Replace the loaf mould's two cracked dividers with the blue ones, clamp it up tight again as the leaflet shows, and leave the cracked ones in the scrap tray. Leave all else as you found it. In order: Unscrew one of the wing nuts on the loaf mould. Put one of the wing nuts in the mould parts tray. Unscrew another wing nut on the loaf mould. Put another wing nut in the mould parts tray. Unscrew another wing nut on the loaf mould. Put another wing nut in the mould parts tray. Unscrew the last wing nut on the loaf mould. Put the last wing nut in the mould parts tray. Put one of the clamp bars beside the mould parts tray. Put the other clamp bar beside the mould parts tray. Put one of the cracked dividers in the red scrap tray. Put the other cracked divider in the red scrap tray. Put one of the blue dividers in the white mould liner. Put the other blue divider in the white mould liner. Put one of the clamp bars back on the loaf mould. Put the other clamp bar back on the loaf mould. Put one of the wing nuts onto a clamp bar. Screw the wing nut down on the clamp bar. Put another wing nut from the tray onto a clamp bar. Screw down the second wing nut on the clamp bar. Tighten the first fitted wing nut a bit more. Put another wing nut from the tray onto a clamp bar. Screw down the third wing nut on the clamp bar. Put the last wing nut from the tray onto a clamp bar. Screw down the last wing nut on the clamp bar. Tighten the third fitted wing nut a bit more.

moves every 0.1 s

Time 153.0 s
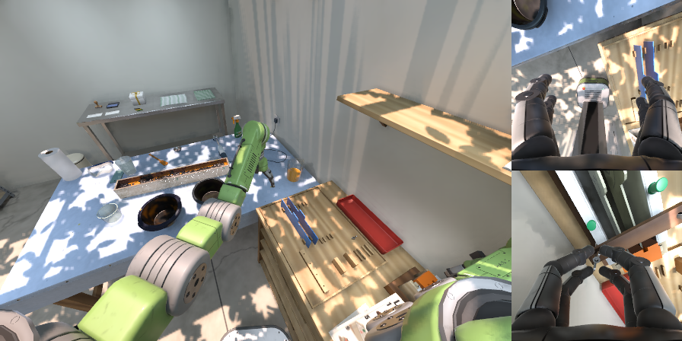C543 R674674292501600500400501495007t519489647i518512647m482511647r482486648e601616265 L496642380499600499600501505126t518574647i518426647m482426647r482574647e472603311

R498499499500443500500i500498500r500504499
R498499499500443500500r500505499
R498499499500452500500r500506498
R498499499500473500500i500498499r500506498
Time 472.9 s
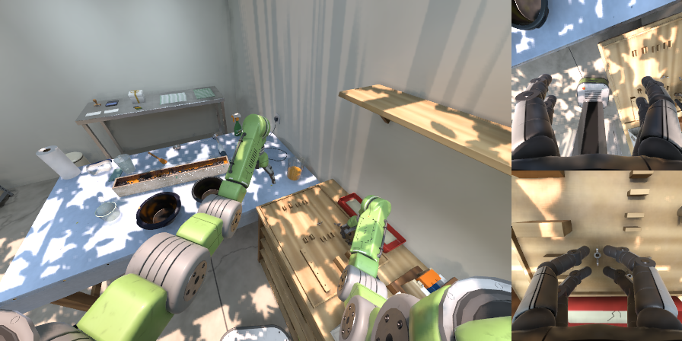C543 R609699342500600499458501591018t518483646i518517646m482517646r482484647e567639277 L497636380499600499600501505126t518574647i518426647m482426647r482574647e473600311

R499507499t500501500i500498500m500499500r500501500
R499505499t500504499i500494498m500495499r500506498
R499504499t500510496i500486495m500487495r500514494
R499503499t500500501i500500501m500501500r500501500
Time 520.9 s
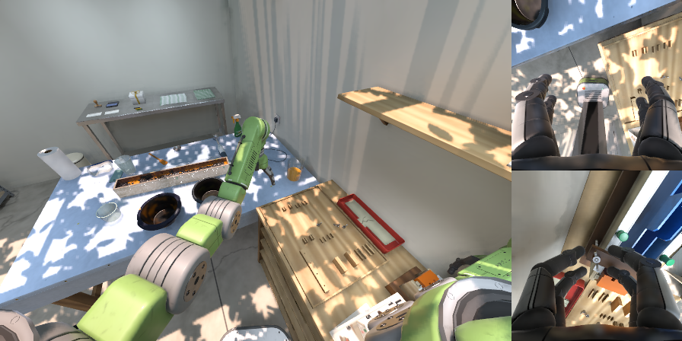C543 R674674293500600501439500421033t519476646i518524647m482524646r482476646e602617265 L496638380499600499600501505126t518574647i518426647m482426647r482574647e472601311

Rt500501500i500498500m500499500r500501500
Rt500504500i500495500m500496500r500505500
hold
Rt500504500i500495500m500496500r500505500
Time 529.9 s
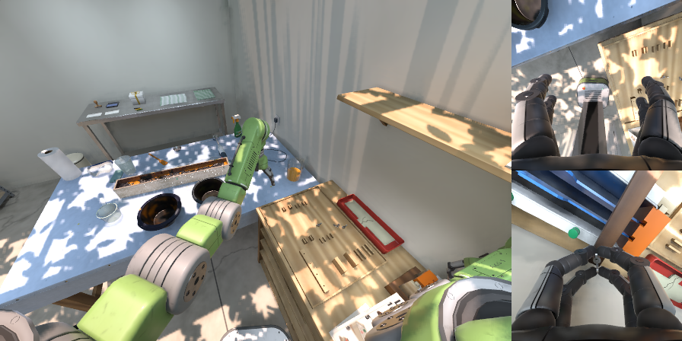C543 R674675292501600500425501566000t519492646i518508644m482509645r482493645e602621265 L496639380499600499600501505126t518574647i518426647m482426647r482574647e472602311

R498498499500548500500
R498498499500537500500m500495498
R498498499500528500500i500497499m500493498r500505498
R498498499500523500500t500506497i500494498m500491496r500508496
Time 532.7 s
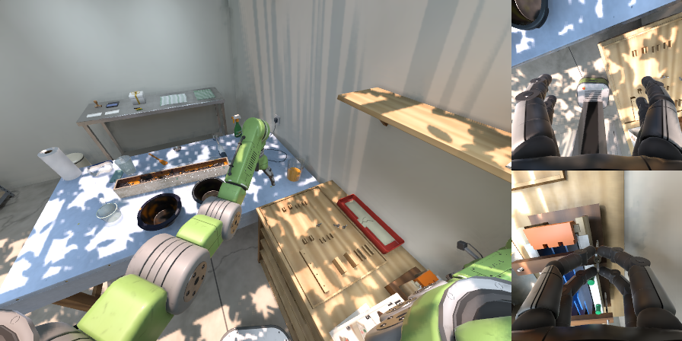C543 R674675292499600499596501528001t518492646i518509645m482510646r482494645e603624265 L496639380499600499600501505126t518574647i518426647m482426647r482574647e472602311

R499499499500501500500t500502499i500502501m500499499
Ri500502501r500499500
Ri500501501m500496499r500501500
Rt500503499i500499499r500502499
Rt500501500m500498500r500501500
Rt500499500i500500499m500501500r500499500
Ri500502501m500502500r500498500
Rt500498500i500503501m500503500r500497500
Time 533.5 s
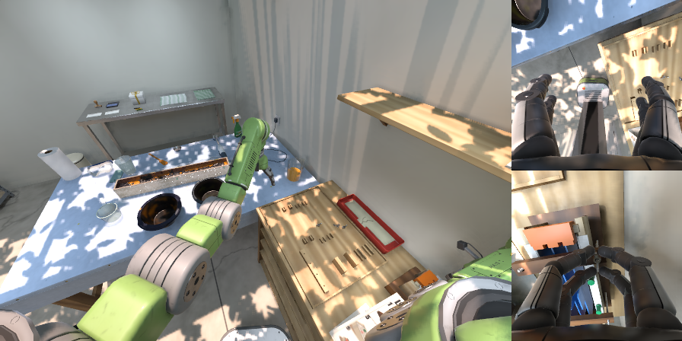C543 R674675292499600499596501528004t519490647i518510645m482511646r482492645e603624265 L496639380499600499600501505126t518574647i518426647m482426647r482574647e472602311

Rt500497500i500504501m500503500r500497500
Rt500495500i500505500m500505500r500495500
R498498498t500489500i500511501m500510500r500489501
Rt500488500i500512501m500511500r500487501
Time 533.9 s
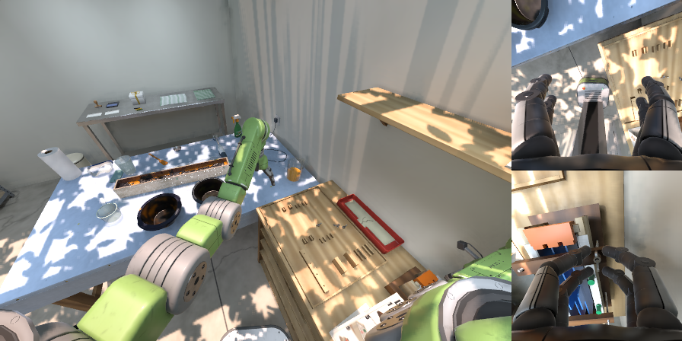C543 R673675292499600499596501528020t519482647i518518646m482518646r482484646e602624265 L496639380499600499600501505126t518574647i518426647m482426647r482574647e472602311

Ri500509501r500489501
R499499499
Ri500501500
R499499499500499500500
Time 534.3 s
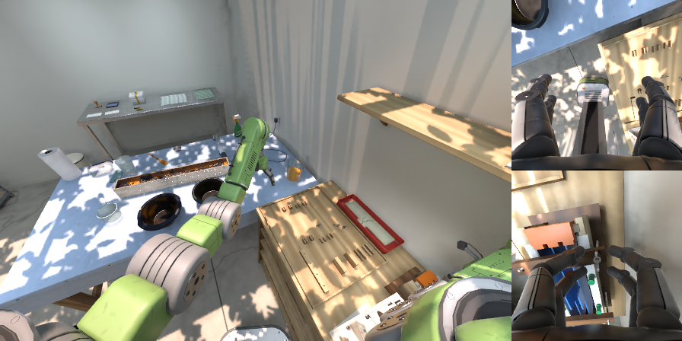C543 R674675292499600499596501528033t519476647i518524646m482524646r482476647e603624265 L496639380499600499600501505126t518574647i518426647m482426647r482574647e472602311

R499499499500484500500
R498498499500464500500
R498498499501450500500
R499498499501445500500
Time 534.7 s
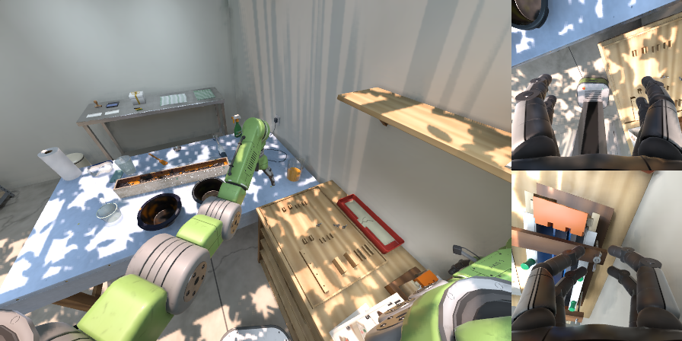C543 R674675292499600499568501573033t519476647i518524646m482524646r482476647e602623265 L496639380499600499600501505126t518574647i518426647m482426647r482574647e472602311

R499500498500443500500
R499499498500442499500
R499499499500443500500
R498499499500443500500
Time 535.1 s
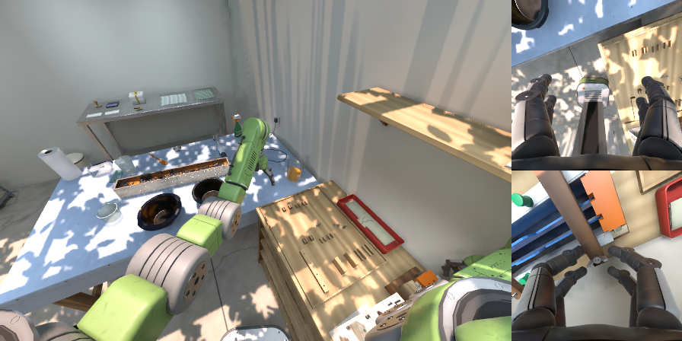C543 R674675292500600499492501600033t519476647i518524646m482524646r482476647e602622265 L496639380499600499600501505126t518574647i518426647m482426647r482574647e472602311

R498498499500443500500
R498499499500442500500
R499498499500442500500
R499499499500442500500
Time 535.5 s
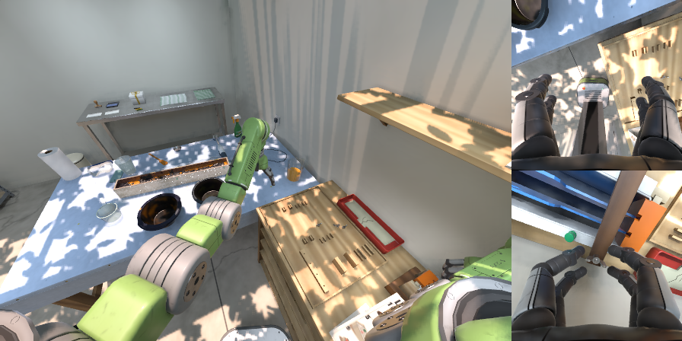C543 R674675292501600500420501561033t519476647i518524646m482524646r482476647e602621265 L496639380499600499600501505126t518574647i518426647m482426647r482574647e472602311

R499498498500443500500
R499499498500443500500
R499499499500445500500
R498499499501449500500
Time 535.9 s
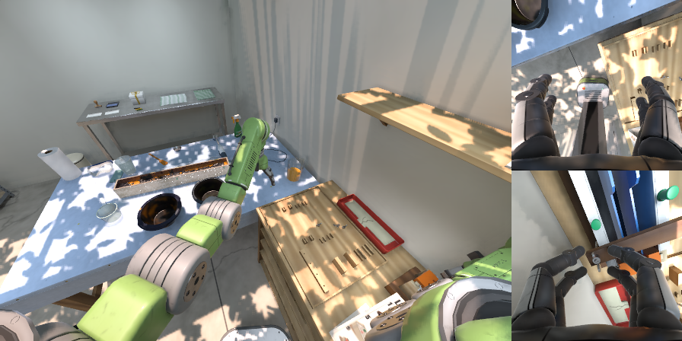C543 R674675292500600500400500494033t519476647i518524646m482524646r482476647e602619265 L496639380499600499600501505126t518574647i518426647m482426647r482574647e472602311

R498498499501466500500
R499498498500485499500
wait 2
Rt500502500i500499500m500499500r500502500
Rt500505500i500495500m500495500r500505500
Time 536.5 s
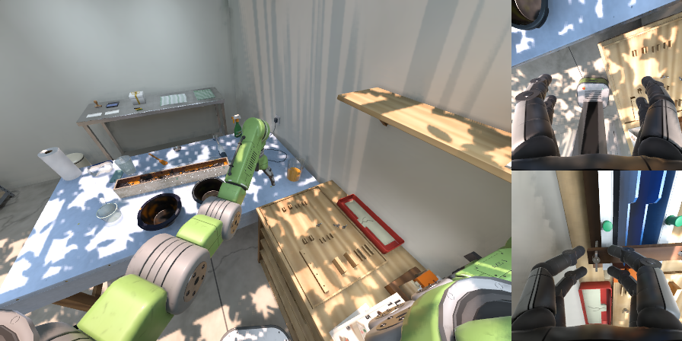C543 R674675292501600501407501464033t519476647i518524646m482524646r482476647e602619265 L496639380499600499600501505126t518574647i518426647m482426647r482574647e472602311

Rt500505500
Rt500505500i500495500r500505500
Rt500505500i500495500m500495500r500505500
Rt500505500i500495500r500505500
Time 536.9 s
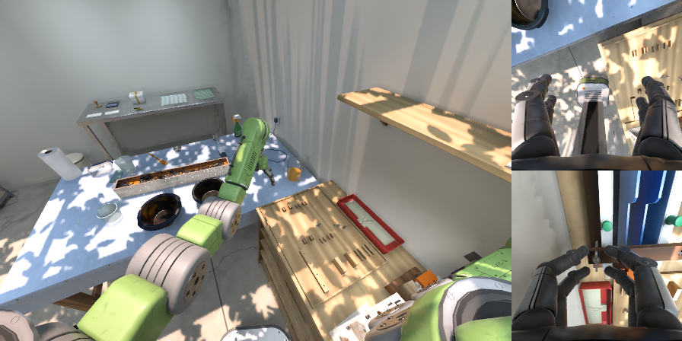C543 R674675292501600501407501464022t519482647i518519646m482520646r482481647e601619265 L496639380499600499600501505126t518574647i518426647m482426647r482574647e472602311

Rt500505500i500495500m500495500r500505500
Rt500505500i500495500m500495500r500505500
Rt500505500i500495500m500495500r500505500
Rt500503500i500496500m500495500r500504500
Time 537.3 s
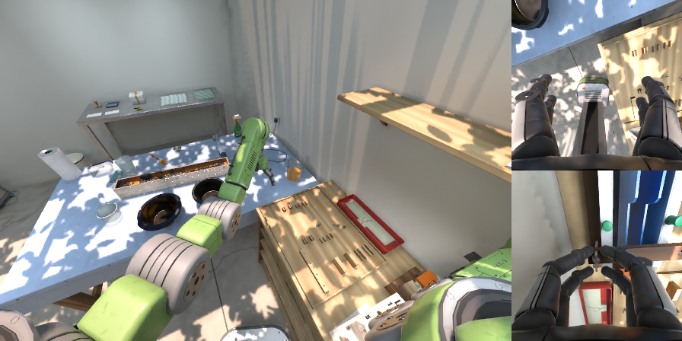C543 R674675292501600501407501464008t519489647i518513647m482514646r482488647e601619265 L496639380499600499600501505126t518574647i518426647m482426647r482574647e472602311

Rt500502499i500497499m500497499r500503499
Rt500506498i500492497m500492497r500508497
Rt499500500i500499500m500499500r500501500
R498499499500508500500t500501500i500499500m500499500r500502500
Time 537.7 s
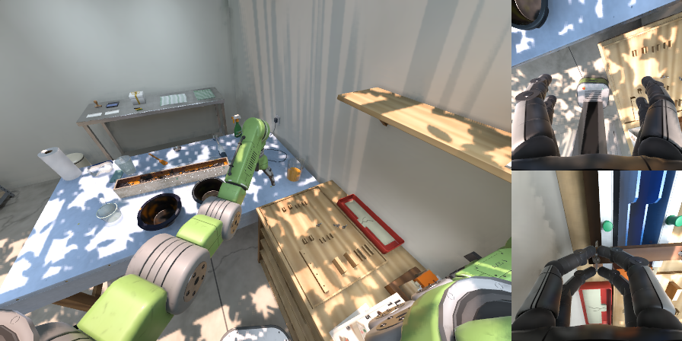C543 R674675292501600501407501464001t518492646i518508645m482508645r482491646e601619265 L496639380499600499600501505126t518574647i518426647m482426647r482574647e472602311

R498499499500517500500t500503498i500495498m500496498r500506497
R498499499500523500500t500507497i500491496m500491496r500510496
R499499499500524500500t500506497i500493497m500493497r500507497
R499499499500524500500t500507497m500492497r500508497
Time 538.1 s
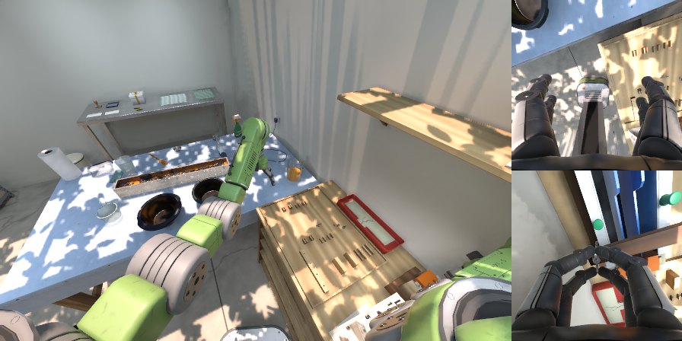C543 R674675292501600500400501492000t518491646i518506645m482509645r482493645e602620265 L496639380499600499600501505126t518574647i518426647m482426647r482574647e472602311

R498498499501524500500t500507497i500494497m500491496r500507497
R498498499501524500500
R498499499500524500500
R499498499500524500500i500495498
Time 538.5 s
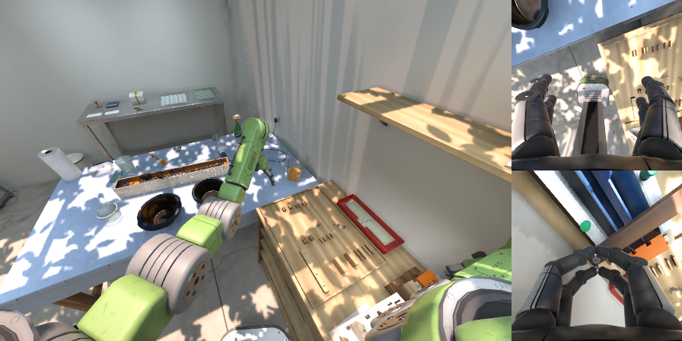C543 R674675292501600500404501527000t519491646i518506644m482509645r482493645e601620265 L496639380499600499600501505126t518574647i518426647m482426647r482574647e472602311

R499498499500524500500
R499498499500524500500
R499498499500524500500
R499498499500524500500
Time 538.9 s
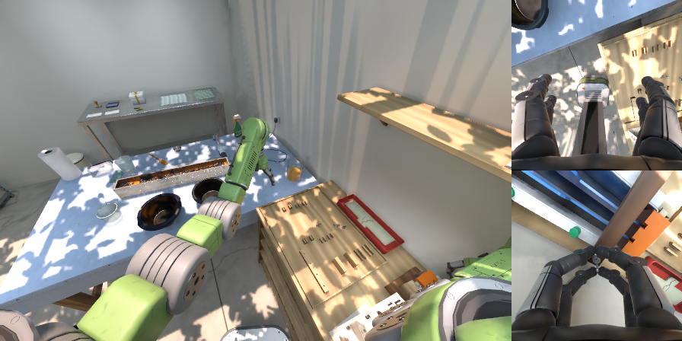C543 R674675292501600500419501558000t519492646i518506645m482509645r482493645e602621265 L496639380499600499600501505126t518574647i518426647m482426647r482574647e472602311

R499498499500524500500r500506497
R498499499500524500500
R498499499500523500500m500492497r500505498
R498498499500523500500t500506498i500495498
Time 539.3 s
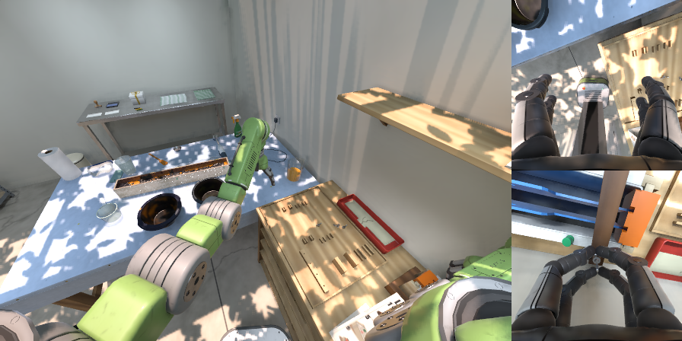C543 R674675292501600499443501582000t519492646i518506645m482509645r482493645e602621265 L496639380499600499600501505126t518574647i518426647m482426647r482574647e472602311

R499498499500524500500
R499499499500524499500
R499499498500524499500t500505498i500497499m500493498r500504499
R498499498501524500500t500503498i500499499m500495498r500502499
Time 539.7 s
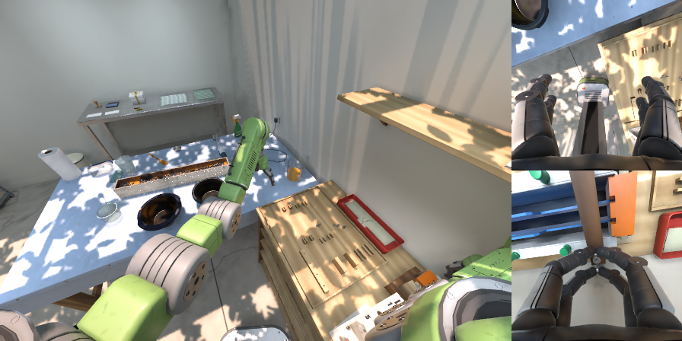C543 R674675292501600499475501597000t519492646i518506645m482509645r482493645e602622265 L496639380499600499600501505126t518574647i518426647m482426647r482574647e472602311

R499499499501524500500t500502499i500500499m500497499r500500499
R499499499500524500500t500501499i500501500m500498499r500499500
R499499498500524500500t500502499i500499500m500497498r500501500
R499499498500524500500t500506497i500494498m500492496r500506498
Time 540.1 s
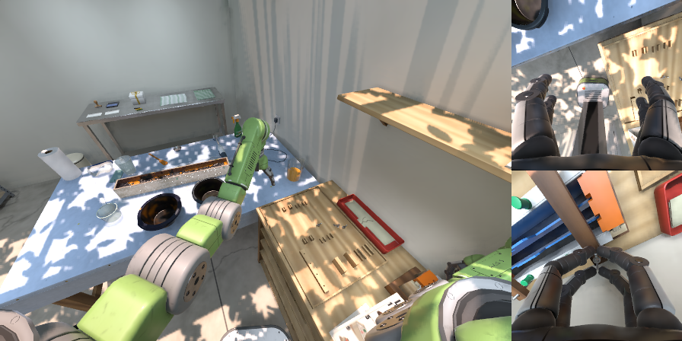C543 R674675292500600499509501600001t519491646i518508645m482509646r482492646e602623265 L496639380499600499600501505126t518574647i518426647m482426647r482574647e472602311

R499499499500524500500t500508496i500491496m500488494r500510495
R499499499500524500500
R499498498500524500500
R499498498500524500500i500493497
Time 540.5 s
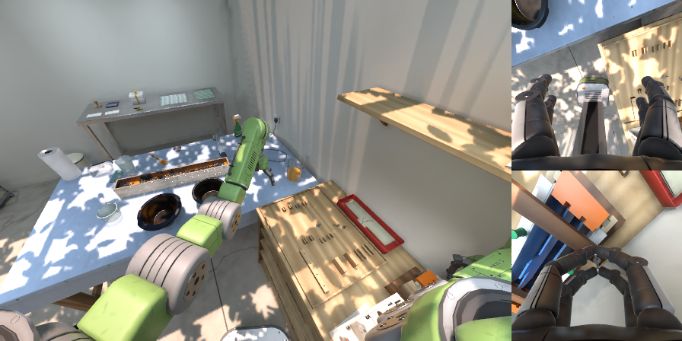C543 R674675292500600499543501590000t519492645i518506644m482509645r482494644e602623265 L496639380499600499600501505126t518574647i518426647m482426647r482574647e472602311

R499498498500524500500m500488495r500508497
R498498498500524499500
R498498498500524499500
R499498498500524500500
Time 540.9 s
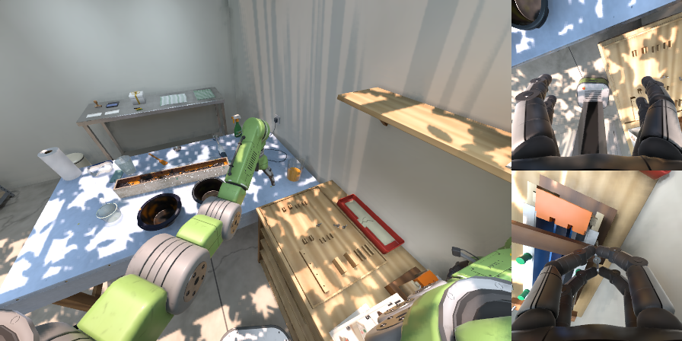C543 R674675292500600499571501570000t519492645i518506644m482509645r482494645e602624265 L496639380499600499600501505126t518574647i518426647m482426647r482574647e472602311

R499498498501524500500
R498498498501524500500
R498498498500523500500
R498498498500516500500
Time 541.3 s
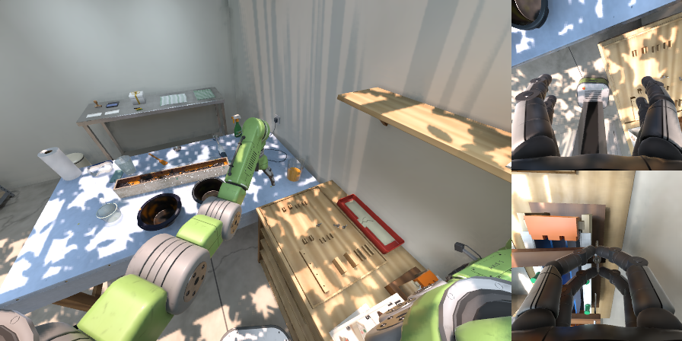C543 R673675292499600499591501542000t519492645i518506645m482509645r482495645e602624265 L496639380499600499600501505126t518574647i518426647m482426647r482574647e472602311

R498498498500507500500
hold
hold
hold
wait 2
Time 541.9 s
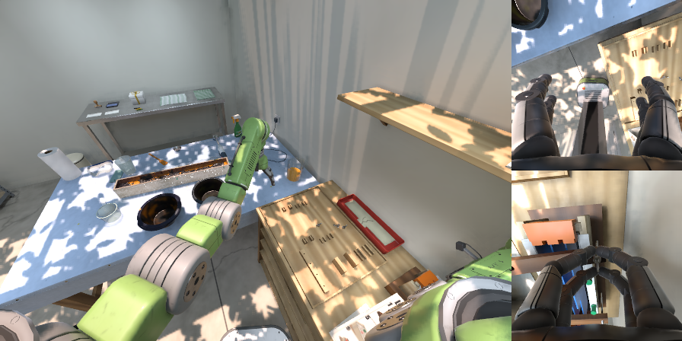C543 R673675292499600499593501536000t519492645i518506645m482509645r482494645e602624265 L496639380499600499600501505126t518574647i518426647m482426647r482574647e472602311

hold
hold
hold
hold
Rt499507497m500487494
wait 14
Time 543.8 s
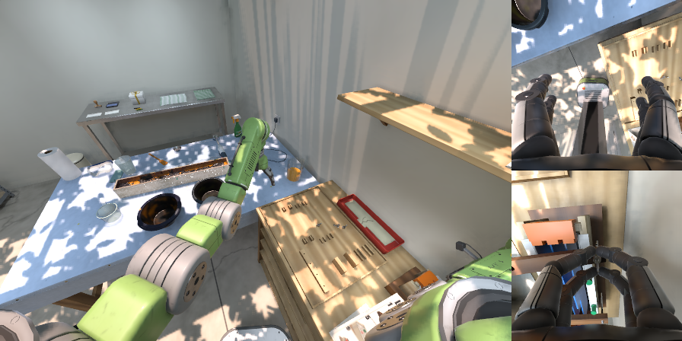C543 R673675292499600499593501536000t519492645i518506645m482509645r482494645e602624265 L496639380499600499600501505126t518574647i518426647m482426647r482574647e472602311

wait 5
Rm500486493
hold
hold
hold
R499498498500492500500
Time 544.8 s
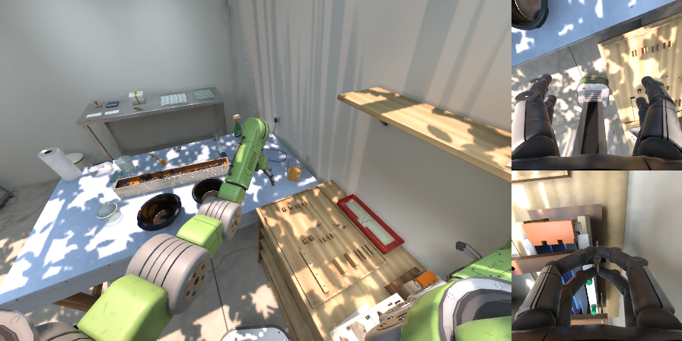C543 R673675292499600499593501536000t519492645i518506645m482509645r482494645e602624265 L496639380499600499600501505126t518574647i518426647m482426647r482574647e472602311

R499498498500483500500
R498498498500473500500
R498498498500466500500
R499498498500462500500t500505498i500491496r500509495
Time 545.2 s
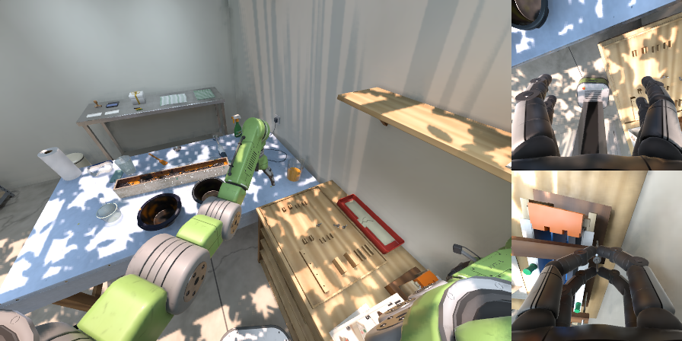C543 R674675292499600499576501565000t519493645i518507645m482508645r482493645e602623265 L496639380499600499600501505126t518574647i518426647m482426647r482574647e472602311

R499498498500461500500
R498498498500462500500
R498498498500462500500
R499498498500462500500
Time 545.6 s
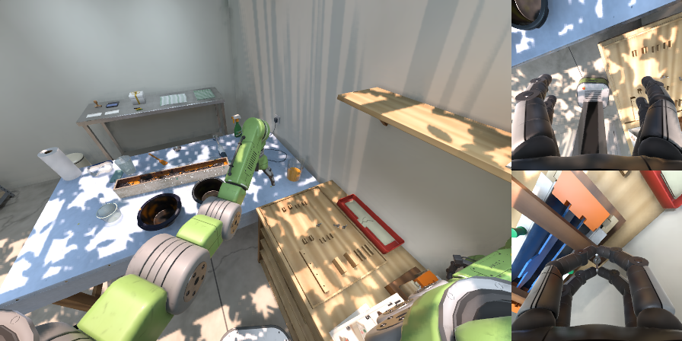C543 R674675292500600499531501595000t519493645i518507645m482507644r482493645e602623265 L496639380499600499600501505126t518574647i518426647m482426647r482574647e472602311

R499498498500462500500
R499498498500463500500
R499498498501463500500m500489495r501510496
R499498499501463500500
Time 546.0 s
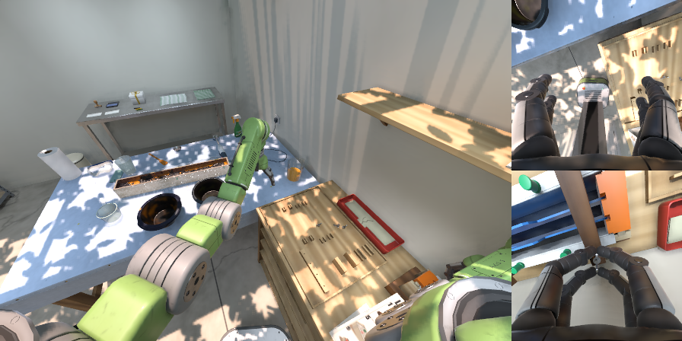C543 R674675292500600499477501597000t519493645i518507645m482507644r482493645e602622265 L496639380499600499600501505126t518574647i518426647m482426647r482574647e472602311

R499498499500463499500
R498498499500462499500
R498498499500462500500
R499498499500463500500
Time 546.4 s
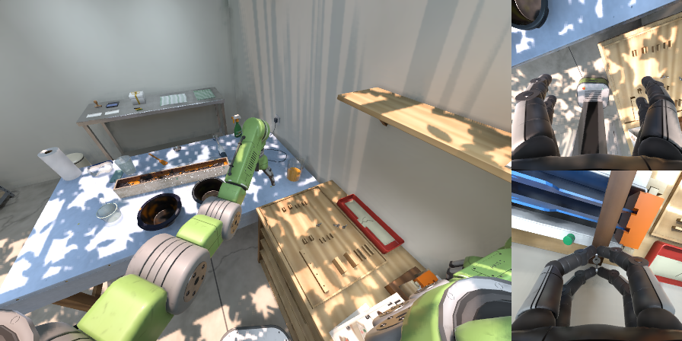C543 R674675292501600500430501572000t519493645i518507645m482507644r482492645e602621265 L496639380499600499600501505126t518574647i518426647m482426647r482574647e472602311

R499498499500463500500
R498498498500463500500
R498498499500463500500t499504498m500490495
R499498499500463500500
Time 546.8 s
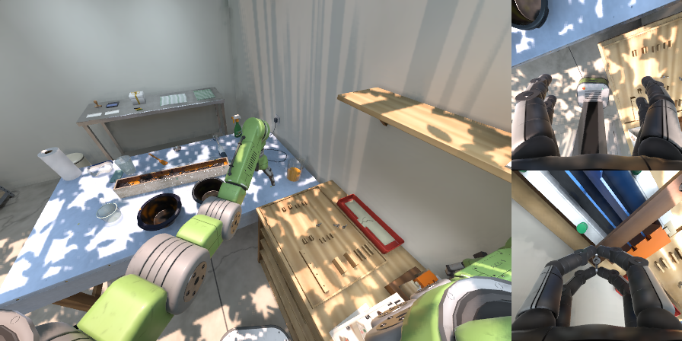C543 R674675292501600500403501526000t519493645i518507645m482507644r482492645e602620265 L496639380499600499600501505126t518574647i518426647m482426647r482574647e472602311

R498498499500462500500i501492497m501491496r501510496
R498498499501462500500
R499498499501463500500
R499498499500463500500
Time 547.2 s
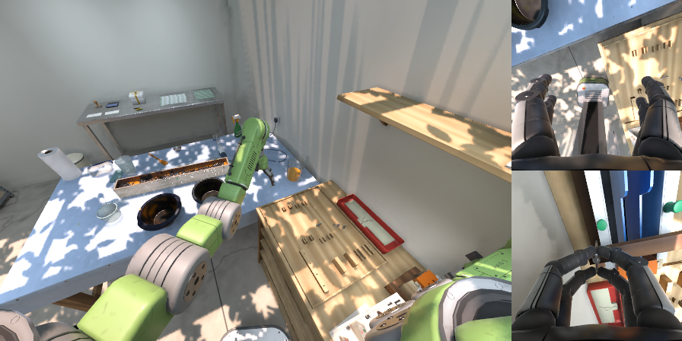C543 R674675292500600501404501472000t518493645i518507645m482507644r482492646e602619265 L496639380499600499600501505126t518574647i518426647m482426647r482574647e472602311

R498498499500463499500
R498499499500463500500
R498499499500464500500
R498498499500470500500
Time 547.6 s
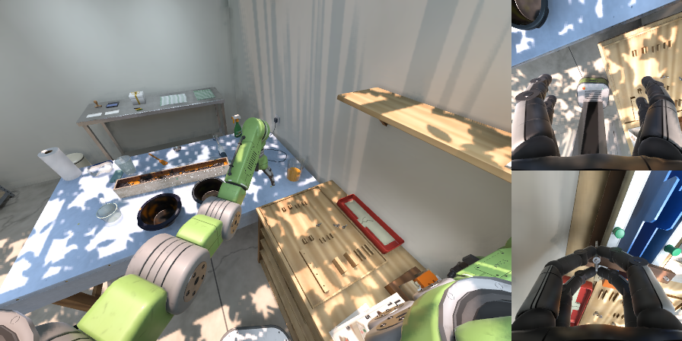C543 R674675293500600501431501427000t518493645i518507645m482507644r482492646e601618265 L496639380499600499600501505126t518574647i518426647m482426647r482574647e472602311

R498498499500478500500t500504499m500492496r500509496
R498499499500488500500i500493497
hold
R498498499501499500500t500503499i500495498m500494497r500508497
